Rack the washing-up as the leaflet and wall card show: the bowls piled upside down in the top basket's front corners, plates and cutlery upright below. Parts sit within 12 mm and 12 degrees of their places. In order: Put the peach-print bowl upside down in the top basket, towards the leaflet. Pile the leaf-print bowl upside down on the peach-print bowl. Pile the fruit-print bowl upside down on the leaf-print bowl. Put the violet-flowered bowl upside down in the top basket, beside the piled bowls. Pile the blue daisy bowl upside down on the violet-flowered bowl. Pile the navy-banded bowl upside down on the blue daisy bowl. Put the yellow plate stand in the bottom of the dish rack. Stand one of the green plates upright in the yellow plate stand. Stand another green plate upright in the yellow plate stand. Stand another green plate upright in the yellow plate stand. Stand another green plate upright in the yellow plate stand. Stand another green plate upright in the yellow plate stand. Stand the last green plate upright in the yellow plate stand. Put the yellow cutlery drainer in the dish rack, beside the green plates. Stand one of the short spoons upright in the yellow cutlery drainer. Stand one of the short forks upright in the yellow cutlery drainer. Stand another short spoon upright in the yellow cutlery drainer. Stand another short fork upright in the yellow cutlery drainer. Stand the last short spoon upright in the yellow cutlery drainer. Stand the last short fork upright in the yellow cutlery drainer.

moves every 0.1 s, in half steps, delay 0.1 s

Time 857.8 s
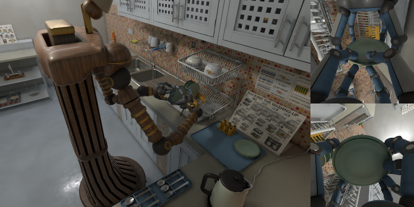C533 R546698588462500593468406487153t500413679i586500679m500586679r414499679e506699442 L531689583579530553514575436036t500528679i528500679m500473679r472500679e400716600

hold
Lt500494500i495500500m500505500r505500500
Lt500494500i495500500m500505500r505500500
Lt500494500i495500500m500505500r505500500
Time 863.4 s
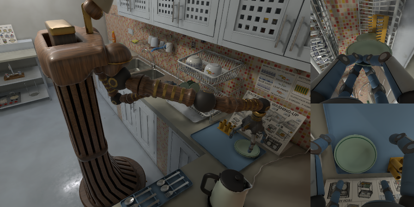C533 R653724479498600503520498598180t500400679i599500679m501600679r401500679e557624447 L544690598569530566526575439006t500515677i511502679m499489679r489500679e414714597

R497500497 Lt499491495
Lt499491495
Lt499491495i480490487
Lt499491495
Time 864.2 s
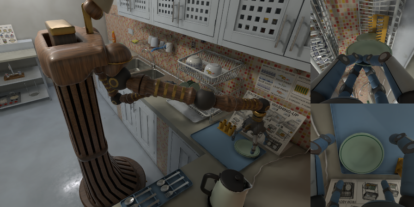C533 R654724478500600500520500598180t500400679i599500679m501600679r401500679e557624447 L544690598569530566526575439006t500515677i511502679m499489679r489500679e414714597

Lt498492496
Lt498492495
R496508501 L510500509t498492495
R496530499 L538500529t498492495
R497550499 L561500544499502498500t498492496
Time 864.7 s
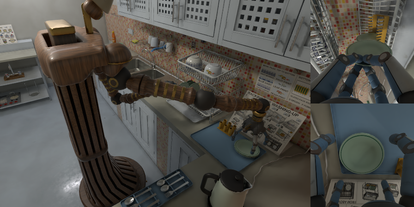C533 R654726478500600500520500598180t500400679i599500679m501600679r401500679e557626448 L546690600568530566527575439006t500515677i511502679m499489679r489500679e417713600

R500556500 L567502550t498492496i480489488
R497546499 L567502550499504498500t498492496e548468544
R495526498 L565502549t498492495m504527481e546468545
R493510498 L561502546497504499500t498492495e543470537
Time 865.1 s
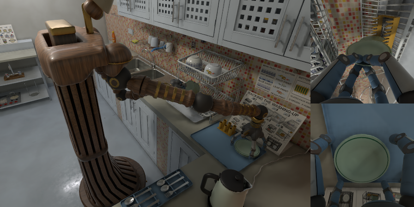C533 R654738478499600500520500598180t500400679i599500679m501600679r401500679e557634454 L562691611569530566527574439006t500515677i511502679m499489679r489500679e428706609

R494500502 L557504545497504499500t498492496e539472531
R497496503t500506500i495500500m499496500r504500500 L551510541t498492496e530474525
R497494503 L541522532t498492496e521482518
Ri495500500r504500500 L530528525t498492496
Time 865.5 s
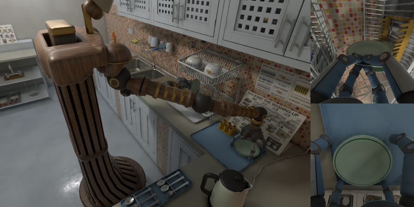C533 R654739478500600500520500598175t500403679i597500679m500598679r403500679e557634455 L575693620570530565526574438006t500515677i511502679m499489679r489500679e434701614

Rt500502500i495500500m500496500r504500500 L521530522t498492496
Ri495500500r504500500 L514530514t498493496
Rt500501500i495500500m500496500r504500500 L506530506t498493496
Rt500502500i495500500m500496500r504500500 L499528503t498493496i481488487
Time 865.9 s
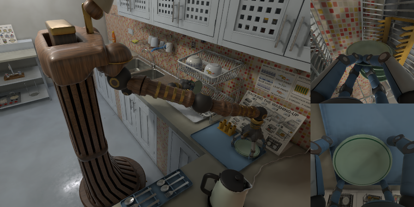C533 R654739478500600500520500598167t500407679i591500679m500593679r408500679e557634455 L580700624570530565526574437006t500515678i511502679m499489679r489500679e435701614

Rt500503500i495500500r504500500 L496526501t498493496r523500485
Rt500503500i495500500m500496500r504500500 L496524501t498493496
Rt500504500i499500500m500496500r504500500 L495522498t498493496e501500502
Rm500496500r499500500 L494516496t498493496m505528480e501498502
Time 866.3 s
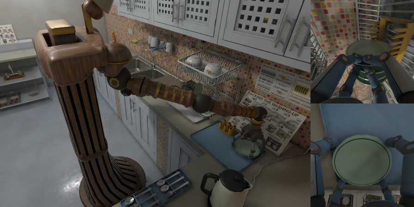C533 R654739478500600500520500598160t500410679i587500679m500590679r411500679e557634455 L581706624571530564526573437006t500515677i511502679m499489679r489500679e433702613

Rt500503500m500501500r499500500 L494506500t498493496
Rt500503500 Lt498493496
Rt500504501i491500501m500492501r509500501 Lt498493496
Rt500510501i481500501m500481501r519500501 Lt498493496
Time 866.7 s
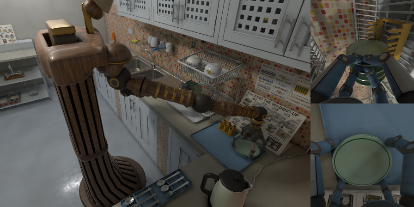C533 R654739478500600500520500598156t500413679i587500679m500589679r411500679e557634455 L580708623571530564526573437006t500515677i511502679m499489679r489500679e433703613

Rt500516500i472500500m500472500r528500500 Lt498493496
Rm500474500r526500500 Lt498493496
R493494498 Lt498493496
L497496499t498493496
R493494498 Lt497493496i481489488
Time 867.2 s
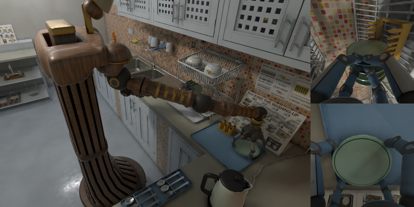C533 R654739477500600500520500598153t500414679i586499679m500587679r413500679e557634454 L580708623571530564526573437006t500515677i511502679m499489679r489500679e433703613

Lt497493497
Lt497493497
Lt498494497i481491489m504527481r522499486
R494486500 Lt499497498i491496495m503514492r511500494
R494476500 Lt500500499i500500499m500501500r500501500
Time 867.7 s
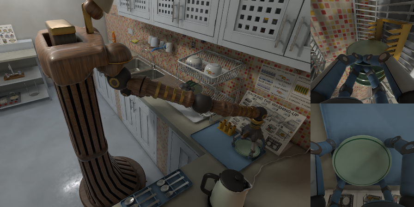C533 R654738478500600500520500598153t500414679i586499679m500587679r413500679e557633453 L580708623571530564526573437006t500515678i512502679m499489679r489500679e433702613

R496454499 Lt500501500i501500500m500499500r499500500
R494428500e505458483 Lt500502500i502499500m500498500r499500500
R482420509506498500500e501452461 L497498497t500502500i502499500m501498499r499500499
R464428519515496501500e491462441 L496498495t500503500i503499500m501497499r498500499
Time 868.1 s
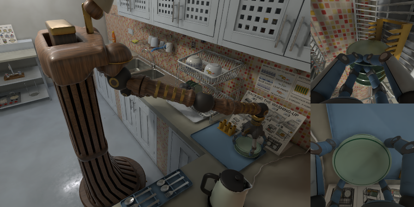C533 R654727478501600500520499598153t500414679i586499679m500587679r413500679e557624444 L580708623571530564526573437011t500517678i513503679m498487680r486500680e433702613

R447444534523492500500e479478425 L488494490t500507500i509498500m501491499r491500499
R430454549530490500500e470492417 L479488484t500506501i509497500r490500499
R419462553535488502500e462508418 L467484474497502499500t500503501i506498500m501494500r494500500
R417466552537488502500e459522423 L454480461t500499501i502499500
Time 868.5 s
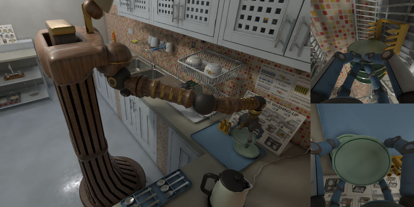C533 R641716487501598518514482597153t500414679i586499679m500587679r413500679e549619424 L577706620571530564526573437025t500523678i521501679m499479678r479500678e430704611

R416470556539488501500e456538431 L440480452490502495500t500497500
R417474560539488501500e458544443 L431486444479506490500t500498500
R420474561539488501500e457552452 L426486437475508490500r501500500
R419476559539486501500e458564462 L426484437475508490500t500501500r499500500
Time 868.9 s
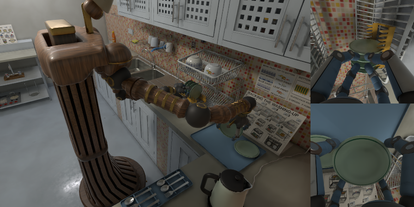C533 R623710500498590544505456590153t500414679i586499679m500587679r413500679e539627408 L564703608575534557526564428023t500521679i522500679m500479678r478500679e416712602

R424480555536488500500m501476500e459564468 L430480442480508492500r499500500
R431482555532490501500e465562481 L433478450490506495500
R433484556532488501500e465564487 L434476454497504497500t500502500i502500500m500498500r498500500
R433486556530488500500e468564493 L434472454506504500500
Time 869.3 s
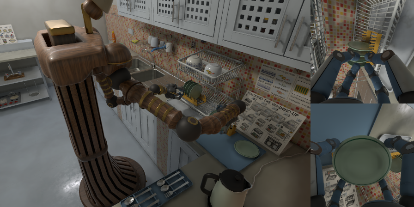C533 R607705513494576564497436576153t500414679i586499679m500587679r413500679e530639402 L549698595580537548524554419024t500522679i522500679m500478678r477500679e400718582

R432488554529490498500e466566495 L434468454514504503500t500502500m500497500e443504391
R431488563529488498500e467570503 L429466451519502506500t500503500i503500500m500497500r498500500e443496408
R432488570531486497500e471574515 L423466451524502506500t500502500e438492418
R438490569528488496500e473572520 L427470456524502506500t500503500i504500500m500496500r496500500e438490435
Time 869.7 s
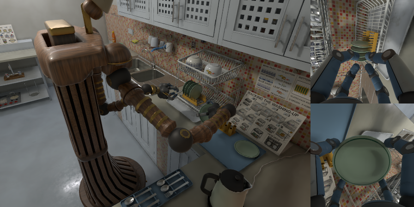C533 R592702527488561579490421560153t500414679i586499679m500587679r413500679e523653402 L535691585580534549519563425030t500525679i524500679m500475678r476500679e385718557

R444496563525490497500e474568522 L433474461521502505500e449492470
R444498563525488497500e476566528 L444478469518500504500e463496498
R441498572526488495500e477568536 L469488484
R438496580528488494500e478570544 L490496497503498501500
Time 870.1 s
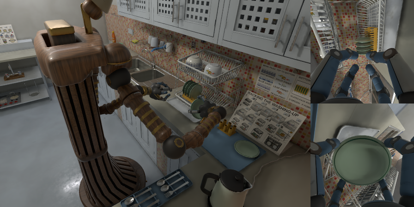C533 R580701542483545588483411542153t500414679i586499679m500587679r413500679e517668408 L521685577580530552515574434036t500527679i528500679m500472678r472500679e375716552

R436496583528486494500e478572551
R436496583528486494500e477570555
R433496584528488494500e477566559 L498498501
R433494584528488494500e476564564
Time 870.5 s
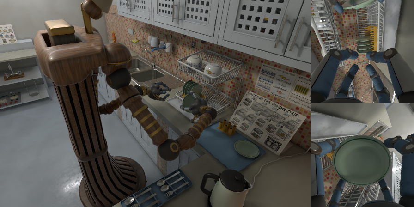C533 R566700561475526593475405520153t500414679i586499679m500587679r413500679e513683419 L521686577579530553515574435036t500527679i528500679m500472678r472500679e376716553

R433496584528486494500e479562571
R435496585528486494500e481556575
R438492586528488496500e482550579
R444492574524490496500e485540569
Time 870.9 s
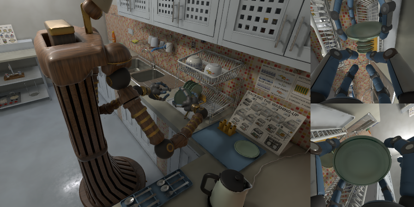C533 R552698580466508594470405497153t500414679i586499679m500587679r413500679e508695436 L521685577579530553515574435036t500527679i528500679m500472678r472500679e376716553

R466496540514494497500
Ri475500499r525499500
hold
hold
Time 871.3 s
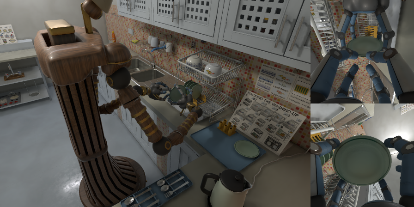C533 R546698587462500592469406487153t500414679i586499679m500587679r413500679e507698441 L521685577579530553515574435036t500527679i528500679m500472678r472500679e376717553

hold
hold
R499498503
R501500502
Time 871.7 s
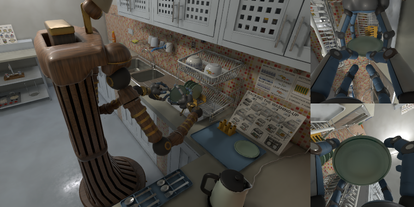C533 R546698587462500593469406487153t500413679i586499679m500586679r413499679e507698441 L521685577579530553515574435036t500527679i528500679m500472678r472500679e376717553

hold
hold
L501500502
L517506513
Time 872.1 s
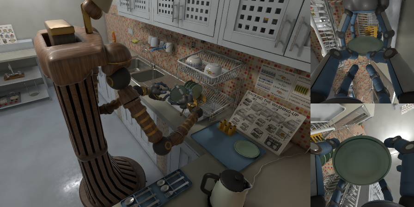C533 R546698587462500593469406487153t500413679i585499679m500586679r413499679e507698441 L521685577579530553515574435036t500527679i528500679m500472678r472500679e377717553

L534512524
L542516527500502500500
L539516524
L521508516
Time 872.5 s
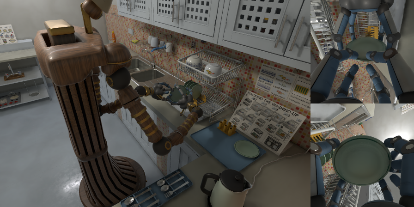C533 R546698587462500593469406487153t500413679i585499679m500586679r413499679e507698441 L530689582580530552515574435036t500527679i528500679m500472678r472500679e385718561

hold
hold
Lt500497500i497500500m500502500r502500500
Lt500495500i495500500m500504500r505500500
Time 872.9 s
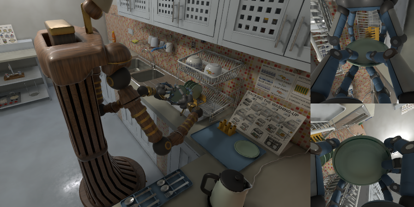C533 R546698587462500593469406487153t500413679i585499679m500586679r413499679e507698441 L531689583580530552515574435036t500527679i528500679m500472678r472500679e385718561

hold
Lt500495500i495500500m500504500r505500500
Rt501516500m500476500r525498500 Lt500495500i495500500m500504500r505500500
Lt500495500i495500500m500504500r505500500
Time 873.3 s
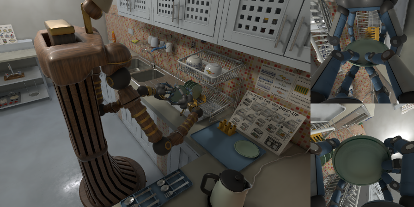C533 R546698587462500593469406487153t500413679i585499679m500586679r413499679e507698441 L532689583580530552515574435026t500521679i523500679m500476679r477500679e385718561

Lt500495500i494500500m500504500r505500500
Lt500495500i494500500m500505500r505500500
Lt500495500i494500500r505500500
Lt500501500i494500500m500505500r506500500
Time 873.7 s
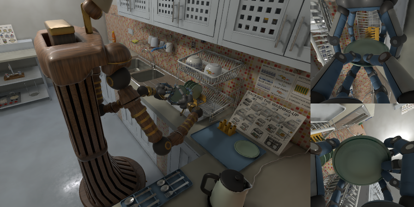C533 R546698587462500593469406487153t500413679i585499679m500586679r412499679e507698441 L531689583580530552515574435016t500516679i516500679m500481679r483500679e385718561

Lt500501499i494500499m500505500r506500499
Li498500499m500505500r501500499
Lt500495498i494499496m500504497r506500496
Lt500489495i486499491m500512492r514500492
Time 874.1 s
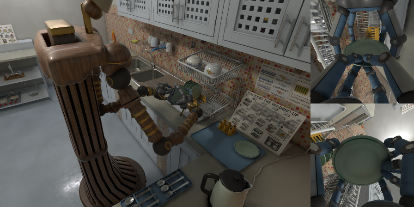C533 R546698587462500593469406487153t500413679i585499679m500586679r412499679e507698441 L531689583580530552515574435012t500516679i513501679m499485679r486500679e385718561

Lt500484492i478499486m501519487r521500487
Li477499485m501520487r522501486
Lt500486492i479499487
L496496501t500489494i482499489m502516490r518502489
L496494499t500491495i486499492m502512493r515502491
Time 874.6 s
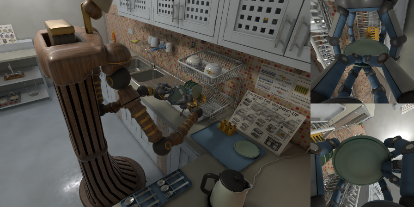C533 R546698587462500593469406487153t500413679i585499679m500586679r412499679e507698441 L532689583580531552514574434007t500513678i511501678m499486677r488498678e386718562

L496494499i486498492
Ri475499500 L496494499t500489494i483498490m502514492r517502490
L496494499502500499500t500488493i481498488m502516490r519502488
L496494499t500486492i479498487m502518489r521502487
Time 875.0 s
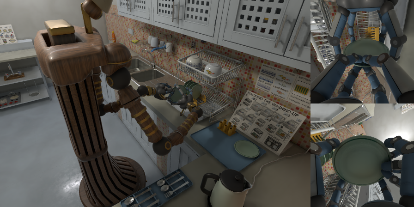C533 R546698587462500593469406487153t500414679i585499679m500587679r412499679e507698441 L532689583580531552514574435007t500513678i511501678m499486677r487498678e386718562

L496494499
L497494499m503518489r522503486
Li480497487
hold
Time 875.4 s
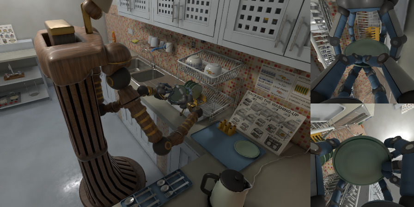C533 R546698587462500593469406487153t500414679i585499679m499587679r412499679e507698441 L532689583580530552514575435007t500513678i510501678m498486677r487499678e387719563

hold
R496498501500500500500i475498499m502476500r526500500
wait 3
R497502503499500498500t500510501i485499501m500485501r515499501
R498504507t500502500i497500500m500498500r503500500
R496504508t500499500i501500500m500501500r499500500 L496496501
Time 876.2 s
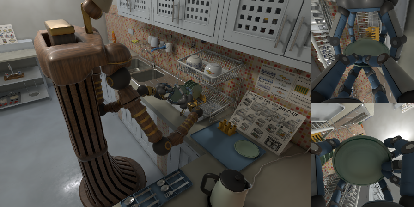C533 R546697587462500593470406487154t500414679i586499679m500587679r412500679e507698441 L532688583580530552514575435007t500512678i510501678m498486678r487498678e387719563

R497502499t500498500i501499500m500501500r498500500
R509502471t500497500i502499500r498499500 Lt499486491i480496487m504517489
R526500442497502499500t500496500i502499500m500500501r498499500e497490469
R541498426487506505500t500492500i507500500m500505500r493500500e506474447
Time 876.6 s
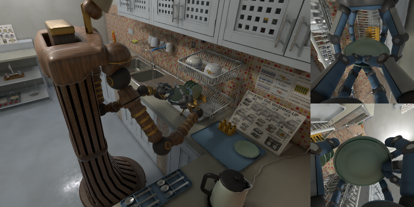C533 R548698584462500593470406488159t500411679i588499679m500590679r410500679e506697438 L532688583580530552514575435006t500512678i511501678m499486678r488498678e387719563

R553498423476512511500t500489500i511501500m500510500r489500500e517460434 L498498501t499491495i487496492m504511494r515504491
R559498421471514515500r492500500e523448430 Lt499491495
R559496423471514515500i506501500r496500500e527442433 L499498504t499491495i486495492
R549496435476512511500e523448447 L516500509500494500500t499491494m504512493r516505490
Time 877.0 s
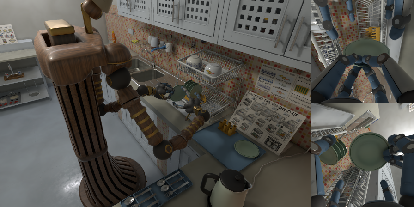C533 R561699566471513595478403507179t500400679i598500679m500599679r401500679e510687422 L532688583580530552514575435007t500512678i511500678m499486678r488498678e387719563

R538496448480508509500e520458461 L534504517500488500500
R535498455482508509500e520460467 L542504523500486500500t499489494i484495490m504514492r518505489
R537496455482508509500e519456465 L549504523500486500500t499488492i482495488m504516490r520505487e597488590
R537494448479510508500e521448463 L555504523500484500500t499486492i480495487m504518489r522505486e606476581
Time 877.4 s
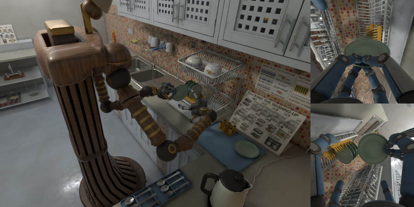C533 R571699554476526594487404524180t500400679i600500679m500600679r400500679e514677414 L540689587575530559520575437007t500512678i511500678m499486678r488498678e405718581

R538494441477510508500e522442462 L558504519498484501500t499487492
R548498432474512510500e527434463 L537500514498490501500t499487492
R558502426469512509500e532424465 Lt499487492m505518489
R561504427468512505500e538420476 L496498501500500500500
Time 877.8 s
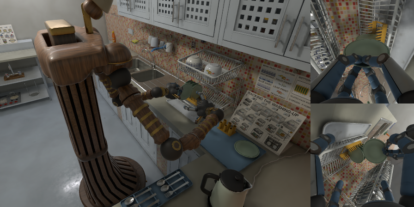C533 R582699539482542589497409542180t500400679i600500679m500600679r400500679e519663405 L550690591569530566526575439006t500512677i511500678m499486678r488498678e420714590

R562510431467512503500e539422486 L494498502
R565516434467512503500e543424495
R569518437465510502500
R571524438463508498500 Lt499487492i481494488
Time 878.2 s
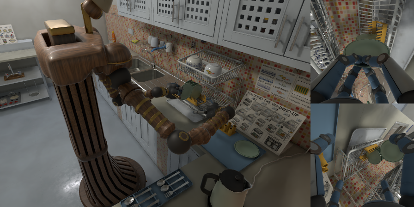C533 R597703523487562577505423563180t500400679i600500679m500600679r400500679e527646403 L550690591569530566526575439006t500512677i511500678m499486678r488498678e419713590

R572528442463508498500e549434525
R573526444463508498500e553434534
R578522444463508497500e552440543
R580522445462508495500e554446555
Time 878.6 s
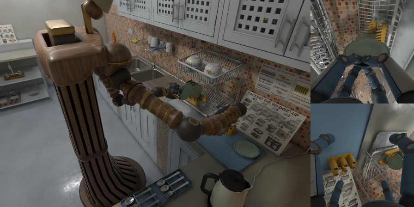C533 R615710509492581558509442581180t500400679i600500679m500600679r400500679e538632409 L550690591569530566526575439006t500512677i511500678m499486678r488498678e419714590

R583524447462508495500e556454567
R578526446463508497500e552464573
R572530446463508497500e550474580 Lt499487492i481493488
R571532442460508495500e543482584
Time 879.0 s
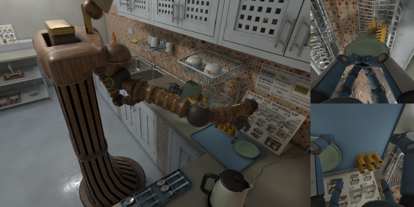C533 R633717496495594535514466593180t500400679i600500679m500600679r400500679e549624424 L550690591569530566526575439006t500512677i511500678m499486678r488498678e419714590

R572532442462508495500e540496594 Lt499487492
R566528448466506495500e539506601 Lt499487492
R558524455469506496500e533514607 Lt499487492
R547518466473506497500 Lt499487492i481492488m506517490
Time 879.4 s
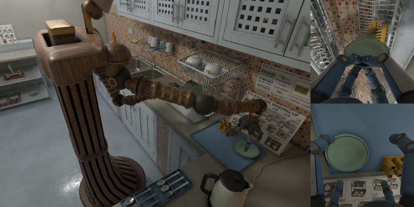C533 R650724482498599510518491598180t500400679i600500679m500600679r400500679e557624444 L550690591569530566526575439006t500512677i511500678m499486678r488498678e419714590

R521510482484502497500 Lt499487492
R501502497492500496500 Lt499487492
Lt499487491m506518489r522506485
Lt499487492
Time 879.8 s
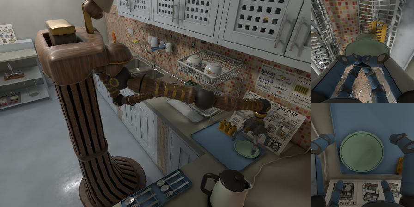C533 R655726478500600500520500598180t500400679i600500679m500600679r400500679e558625450 L550690591569530566526575439006t500511677i511500678m499486678r488497678e419714590

Lt499487492
R496500501 Lt499487492
R494500502 Lt499487492
L498498501t499487492
